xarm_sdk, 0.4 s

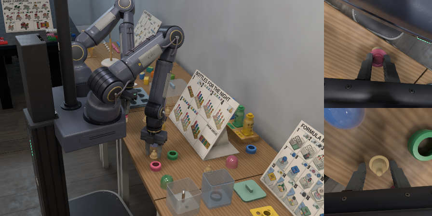R 261 -234 18, -1 0 -100, 60 -80 0, 45. L 238 31 114, -14 -5 -99, -32 95 0, 20. Base. Camera -375 -1388 954, 44 76 -47, 87 -49 3
right.set_servo_cartesian([260.9, -234.2, 17.9, -179.8, 0.2, 36.9])
right.set_gripper_position(345)
left.set_servo_cartesian([238.5, 31.0, 113.9, -179.8, -8.6, -161.2])
left.set_gripper_position(151)
base.move(0.0, 0.0, 0.0)

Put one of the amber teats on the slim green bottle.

right.set_servo_cartesian([261.2, -234.3, 18.3, -179.8, 0.2, 37.0])
right.set_gripper_position(167)
left.set_servo_cartesian([238.5, 31.0, 114.0, -179.9, -8.6, -161.1])
left.set_gripper_position(104)
